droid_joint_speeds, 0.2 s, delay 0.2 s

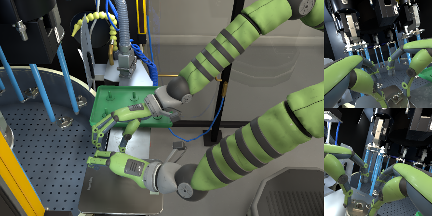R joints -28 66 -15 72 -9 -22 22, 873 128 74, 45 44 -78, 83 11 54, 56, tips 15 5 146, 23 76 144, 6 76 144. L joints -10 51 -25 88 137 37 -133, 866 191 76, 49 -39 -78, -84 3 -54, 57, tips 14 -4 145, 23 -76 144, 6 -76 144. Torso joints 455. Camera 726 642 752, 1 -71 -71, -100 -2 0

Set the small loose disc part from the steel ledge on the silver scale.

[0.00, 0.09, -0.01, -0.06, 0.04, -0.03, -0.02, 0.55, 0.000, 0.000, 0.000, 0.000, 0.000, 0.000, 0.000, 0.000, 0.000, 0.05, 0.08, -0.01, -0.05, 0.01, 0.06, -0.01, 0.53, 0.000, 0.000, 0.000, 0.000, 0.000, 0.000, 0.000, 0.000, 0.000, 0.000]
